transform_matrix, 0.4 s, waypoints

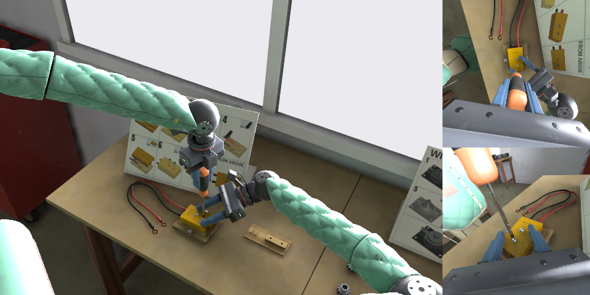R 582 -214 913, -39 83 -40, 91 42 0, 50. L 576 -219 1067, 0 0 -100, 78 -62 0, 29. Base. Camera -182 -423 1858, 74 15 -65, 21 -98 1
right matrix: -0.170 0.907 -0.385 0.582 0.362 0.421 0.832 -0.214 0.917 0.002 -0.400 0.913; gripper: 0.050
left matrix: 0.620 0.785 0.003 0.576 0.785 -0.620 -0.001 -0.219 0.002 0.003 -1.000 1.067; gripper: 0.029
base: 0.000 0.000 0.000

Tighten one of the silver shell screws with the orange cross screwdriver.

right matrix: -0.171 0.908 -0.382 0.581 0.369 0.419 0.830 -0.214 0.913 0.001 -0.407 0.911
left matrix: 0.858 0.514 0.002 0.577 0.514 -0.858 0.001 -0.219 0.002 0.000 -1.000 1.059; gripper: 0.020
